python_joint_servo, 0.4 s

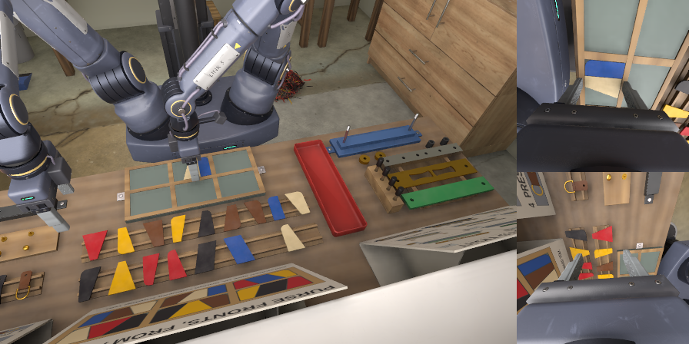R joints 8 14 5 95 -22 72 -86, 435 -302 160, 0 1 -100, -100 0 0, 75. L joints -33 43 24 119 -40 46 -2, 261 -57 15, 0 0 -100, 100 0 0, 75. Torso joints 380. Camera 847 -46 674, -61 18 -77, 26 97 2
right.servo_j([0.142, 0.238, 0.093, 1.662, -0.388, 1.251, -1.496])
right.gripper.move(0.075)
left.servo_j([-0.582, 0.748, 0.416, 2.072, -0.701, 0.810, -0.028])
left.gripper.move(0.075)
torso.move(0.380)

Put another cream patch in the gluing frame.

left.servo_j([-0.555, 0.689, 0.451, 2.064, -0.654, 0.869, -0.078])
